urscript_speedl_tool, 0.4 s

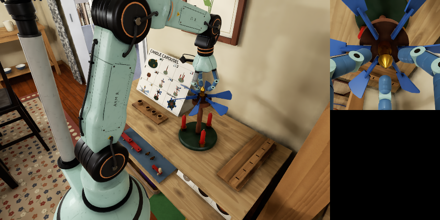R 152 434 705, 5 100 2, 79 -5 61, 39, tips 0 -28 146, 24 14 147, -24 14 146. Base. Camera 735, -1 62 79, 100 2 0

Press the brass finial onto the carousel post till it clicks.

speedl(in_tool([-0.016, -0.111, -0.130, 0.00, 0.00, 0.00]), a=5)
rq_move(184)
set_thumb([0.000, 0.000, 0.000])
set_index([0.000, 0.000, 0.000])
set_middle([0.000, 0.000, 0.000])
set_base([0.000, 0.000, 0.000])
